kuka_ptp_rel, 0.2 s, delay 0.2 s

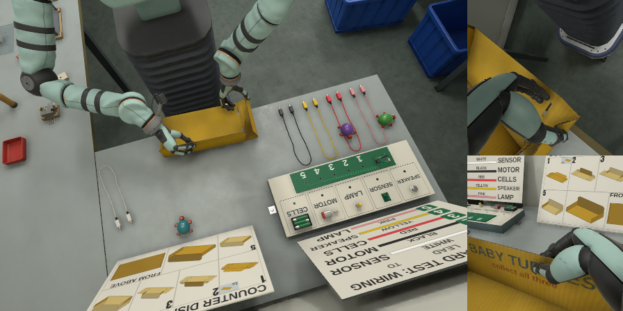R joints 35 37 -57 103 23 -44 110, 472 -15 77, 8 71 -70, 100 -8 4, 0, tips 15 35 103, 18 43 106, 3 42 105. L joints 100 36 -138 120 46 -39 41, 343 175 30, 30 50 -81, 7 84 55, 52, tips 12 -5 104, 17 -68 105, 4 -73 105. Torso joints 306. Base. Camera 816 71 853, -33 4 -94, 27 96 -6

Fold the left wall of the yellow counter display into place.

R: PTP_REL {A1 -0.08, A2 -0.12, A3 -0.05, A4 -0.15, A5 -0.16, A6 0.08, A7 -0.02}
R: GRIP(0.1)
L: PTP_REL {A1 -3.06, A2 5.15, A3 2.43, A4 0.35, A5 -3.74, A6 4.08, A7 -3.23}
L: GRIP(73.1)
L: SET_thumb({thumb_x 0.1, thumb_y -3.1, thumb_z 0.8})
L: SET_index({index_x 0.2, index_y -2.2, index_z -0.2})
SET_torso({t1 1.0})
